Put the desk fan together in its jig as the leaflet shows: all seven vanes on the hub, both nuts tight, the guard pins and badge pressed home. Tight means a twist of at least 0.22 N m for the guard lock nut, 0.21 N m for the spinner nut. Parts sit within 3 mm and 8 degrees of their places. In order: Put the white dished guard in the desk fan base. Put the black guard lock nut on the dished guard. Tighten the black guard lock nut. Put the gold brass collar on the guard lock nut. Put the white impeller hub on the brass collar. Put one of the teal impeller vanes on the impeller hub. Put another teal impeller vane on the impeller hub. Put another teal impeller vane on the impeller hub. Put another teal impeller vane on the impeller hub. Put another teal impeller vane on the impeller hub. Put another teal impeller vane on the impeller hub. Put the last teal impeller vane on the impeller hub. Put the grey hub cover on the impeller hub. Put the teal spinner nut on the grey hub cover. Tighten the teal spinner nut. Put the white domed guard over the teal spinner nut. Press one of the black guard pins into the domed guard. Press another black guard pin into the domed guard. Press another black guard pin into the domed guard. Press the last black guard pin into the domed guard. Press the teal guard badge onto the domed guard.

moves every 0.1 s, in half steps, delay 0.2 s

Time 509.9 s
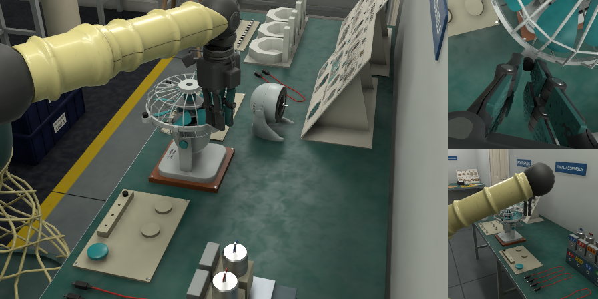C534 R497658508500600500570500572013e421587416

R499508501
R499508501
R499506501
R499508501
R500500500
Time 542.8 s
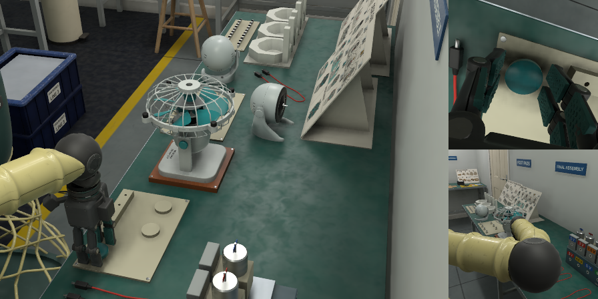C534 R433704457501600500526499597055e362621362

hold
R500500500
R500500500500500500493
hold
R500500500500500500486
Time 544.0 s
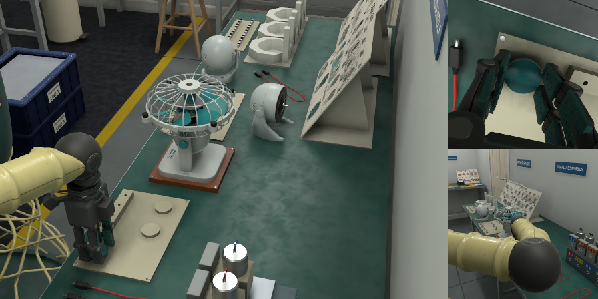C534 R433703457501600501526499597040e362620362

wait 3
R499498501
R499494501
R499490501
R500490503
R500490503
R500488500
R500488500
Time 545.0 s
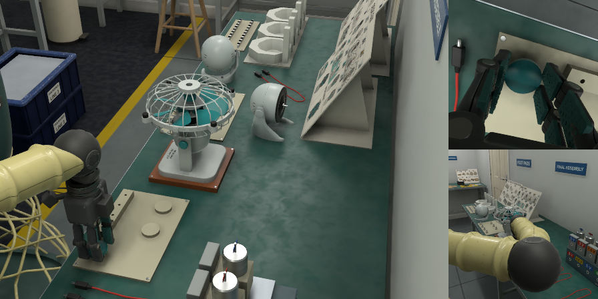C534 R433701457501600501526499597040e362620362

R499488501
R499488501
R499488501
R499488501
R501488501
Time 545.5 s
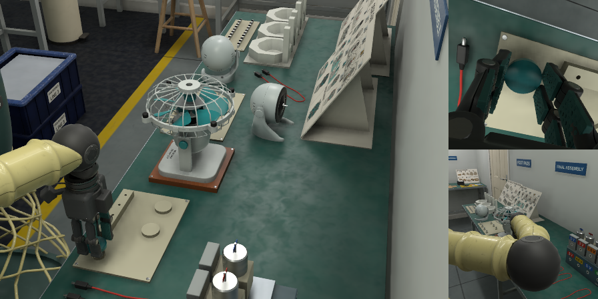C534 R432698457501600501526499597040e361619362

R501490501
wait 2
R499500501
hold
R499494501
R500482500
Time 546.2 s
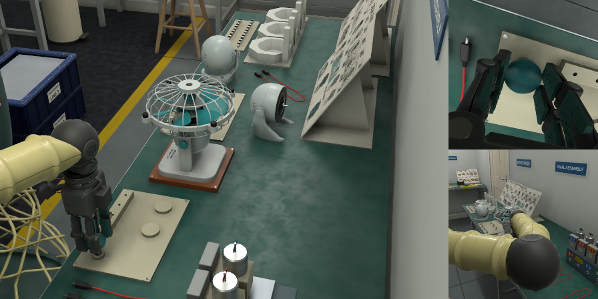C534 R432696457501600501526499597040e361618362

R500466500
R499452501
R498440504e494486503
R504430507e501480504
R511424517e515470511
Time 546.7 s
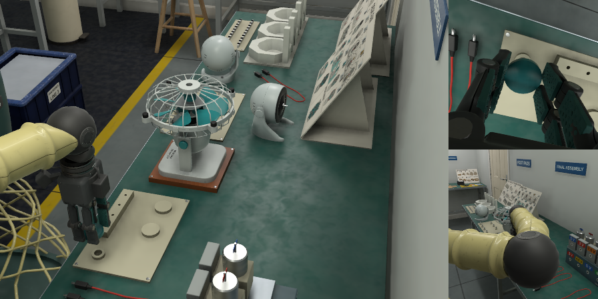C534 R432686457501600501526499597040e359615362

R517420533
R521420543
R526418547
R529420547
R529420549
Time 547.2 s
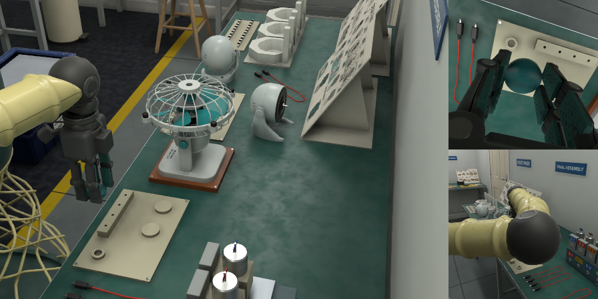C534 R437664466501600500526499597040e367603367

R529422555
R528424558e550452543
R532436562e556456546
R538454568e563458554
R545472576e567462561
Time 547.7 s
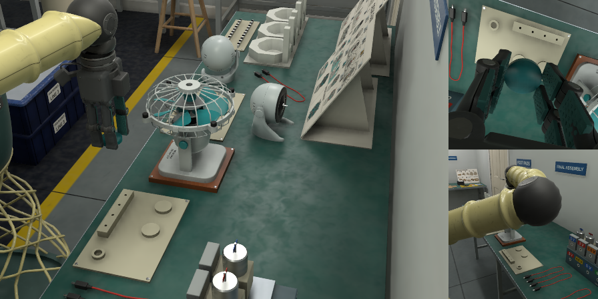C534 R444644479501600500526499597040e378591376

R547484581e571468566
R550490584e570472568
R551494583e567476571
R551494583e566482572
R553494587
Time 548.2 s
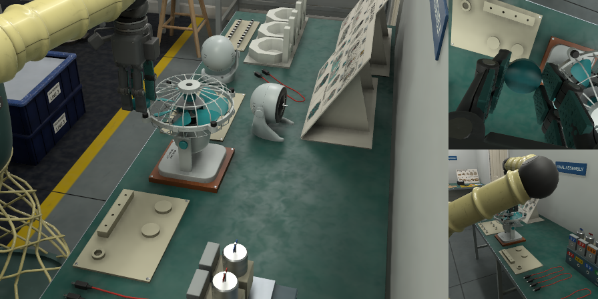C534 R457638501500600500526500597040e397581394

R551496589
R550496587
R547494579
R542494570
R534498555
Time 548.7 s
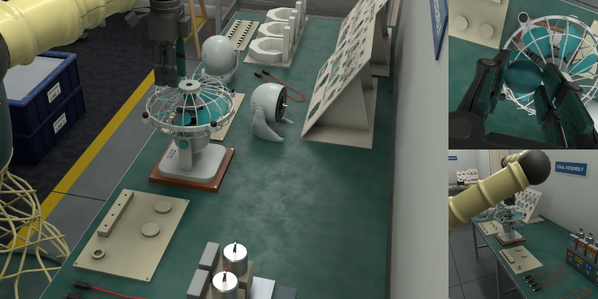C534 R472637526500600500526500597040e417576419

R528506540
R519516524
R507524510
R500520503
hold
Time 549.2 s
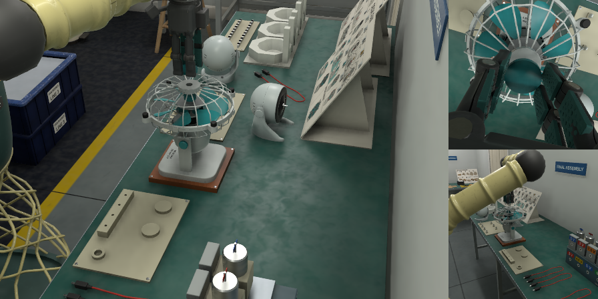C534 R479640536501600500526500597040e423576429

hold
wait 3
R500502500
R500504500
R500506500
R500508500
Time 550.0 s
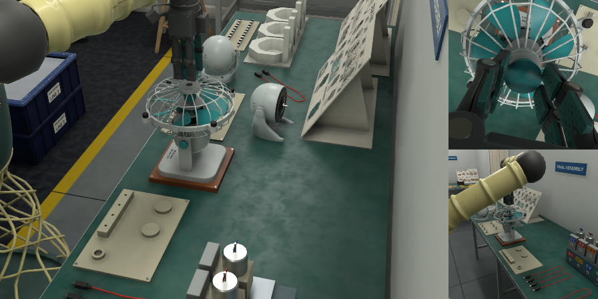C534 R479641536501600501526499597040e424577429

R500508500
R500506500
R497506500
hold
R500502500
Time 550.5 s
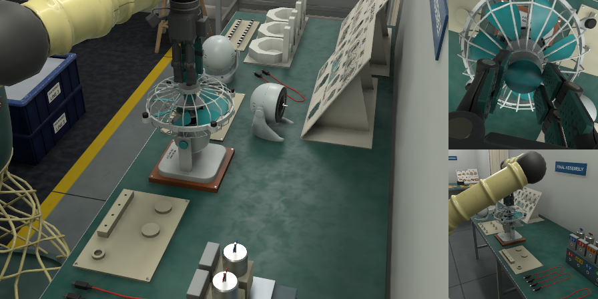C534 R479643536501600500526499597040e424578429

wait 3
R499500501
hold
R500502503
R501502501
R500504500
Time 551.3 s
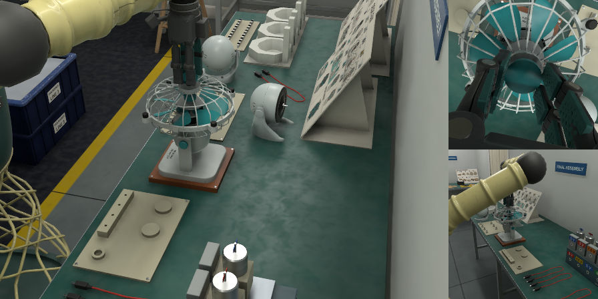C534 R479643536501600501526499597040e424578429

R499504501
R499504501
R499504501
R500504500
R500504500
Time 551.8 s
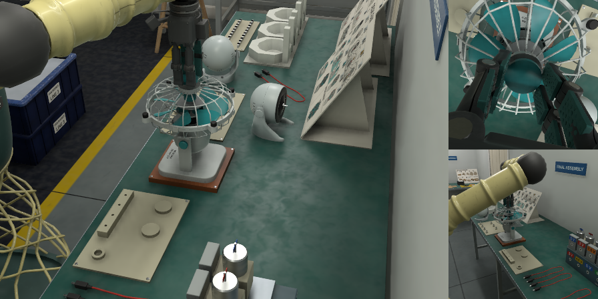C534 R479645536501600500526499597040e424578429

R500504500
R500504500
R499504501
R499504501
R499504501
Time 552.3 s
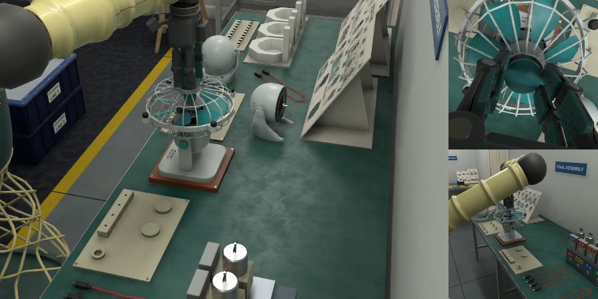C534 R479646536501600501526499597040e425579428

R500504500
R500504500
R499506501
R499508501
R500500500
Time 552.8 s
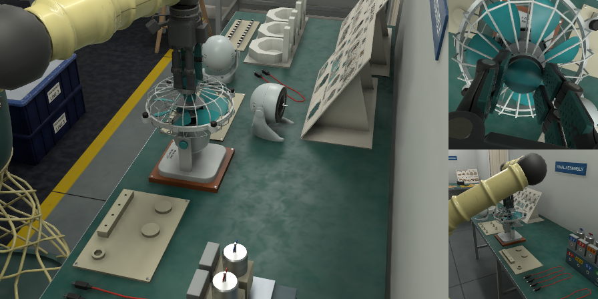C534 R479647536501600501526499597040e425579428

hold
R499500501
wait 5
R500502500
hold
R500504500
hold
R500506500
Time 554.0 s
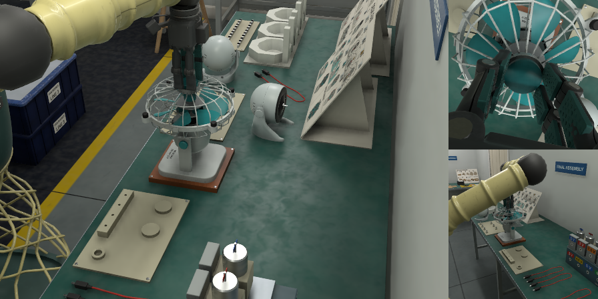C534 R479647536501600501526499597040e425579428

R501508499
hold
R501510499
R501512499
R501514499
hold
R501516501
hold
R503500500
hold
R500500500
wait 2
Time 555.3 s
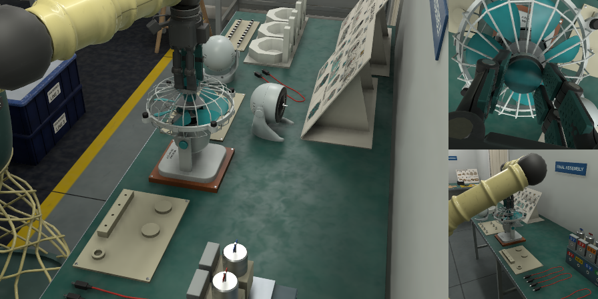C534 R479647536501600500526499597040e425579429

hold
hold
R501498501
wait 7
R500498500500500500514
R500498500500500500516
hold
hold
hold
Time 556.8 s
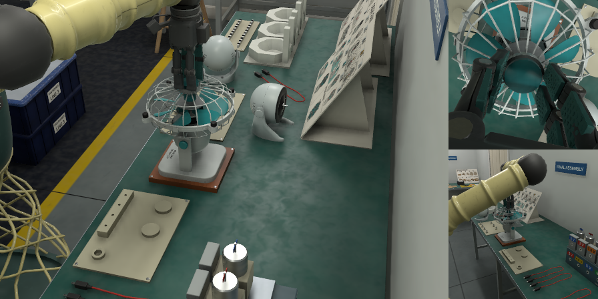C534 R479647536501600501526499597056e425579429

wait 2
R499490501500500500505
R499476501499500501516
R499464501
R496456501500500500515
R481450503
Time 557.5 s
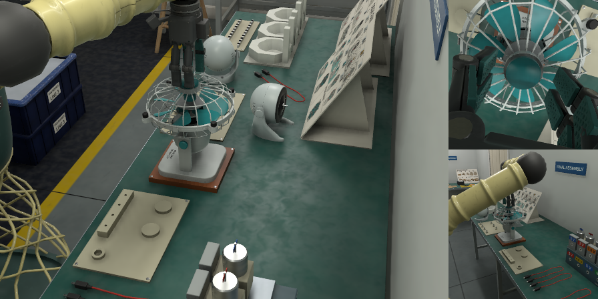C534 R479643536500600500526500597072e424578429

R467444506499500501513
R449442506
R437444506500500500511
R436450501
R439456499500500500507
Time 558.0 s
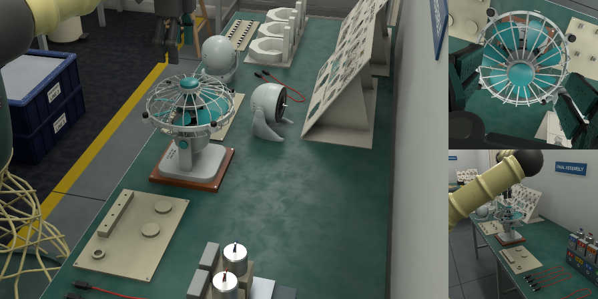C534 R468627538500600500526500597102e418569428

R449464500
R457468501500500503504
R469476501
R477482502
hold
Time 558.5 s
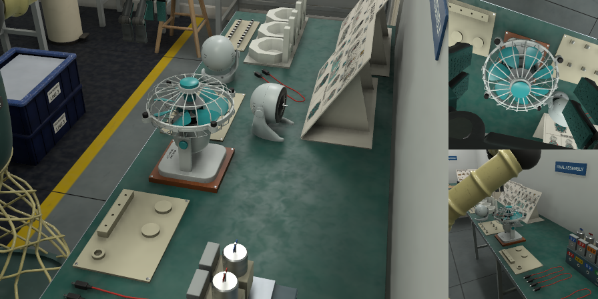C534 R455617537500600500526500597112e412563425

R496498501
hold
hold
R500500500
hold
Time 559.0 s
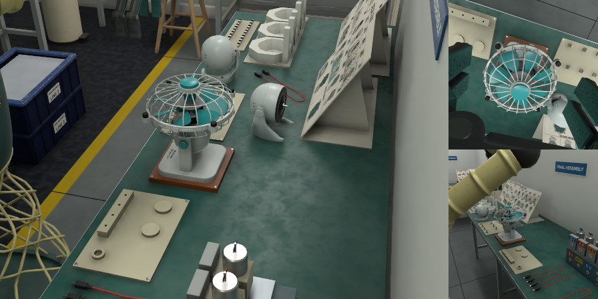C534 R454616537500600500526500597112e411563425

hold
hold
hold
hold
hold
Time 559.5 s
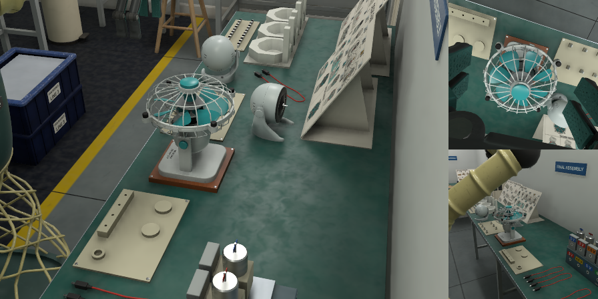C534 R454616537500600500526500597112e411563425

hold
hold
hold
hold
hold
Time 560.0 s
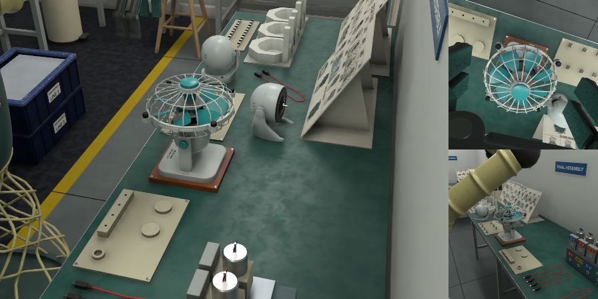C534 R454616537500600500526500597112e411563425

done
